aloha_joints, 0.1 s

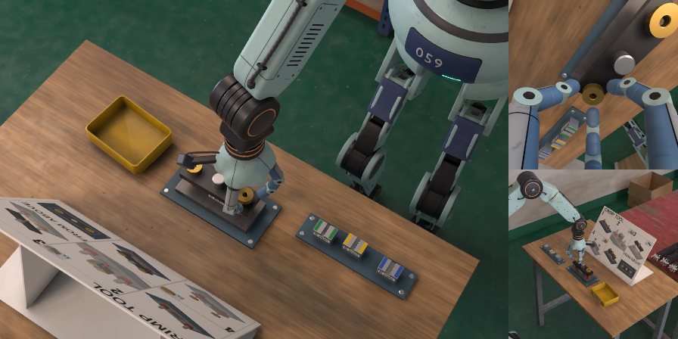R joints 15 41 93 4 38 153, 507 -145 85, 1 0 -100, -99 -15 -1, 38, tips 0 -27 147, 23 14 146, -24 13 146. Torso joints 280. Base. Camera 996 180 1191, -42 -26 -87, -54 84 1
[0.268, 0.722, 1.625, 0.063, 0.663, 2.677, 0.27, 0.000, -0.027, 0.147, 0.023, 0.014, 0.146, -0.024, 0.013, 0.146, 0.280, 0.000, 0.000, 0.000]

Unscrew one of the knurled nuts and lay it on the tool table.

[0.267, 0.732, 1.625, 0.062, 0.654, 2.686, 0.21, 0.000, -0.022, 0.147, 0.019, 0.012, 0.146, -0.020, 0.011, 0.147, 0.280, 0.000, 0.000, 0.000]
